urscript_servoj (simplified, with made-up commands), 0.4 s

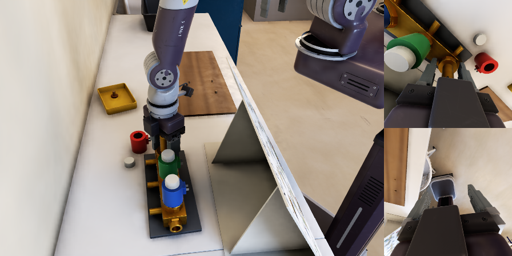R joints -6 23 25 95 0 37 6, 453 -145 217, 0 0 -100, 0 -100 0, 94. L joints 64 39 38 87 1 16 27, 222 523 60, 0 0 -100, 100 4 0, 54. Torso joints 786. Base. Camera -235 828 571, 59 -51 -63, -64 -77 2
right: servoj([-0.1070, 0.3986, 0.4426, 1.6521, 0.0005, 0.6490, 0.1065])
right: rq_move(0)
left: servoj([1.1231, 0.6743, 0.6707, 1.5152, 0.0215, 0.2813, 0.4710])
left: rq_move(109)
set_torso([0.786])
set_base([0.000, 0.000, 0.0000])

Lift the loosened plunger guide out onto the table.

left: servoj([1.1222, 0.6676, 0.6806, 1.5156, 0.0161, 0.2738, -0.3983])
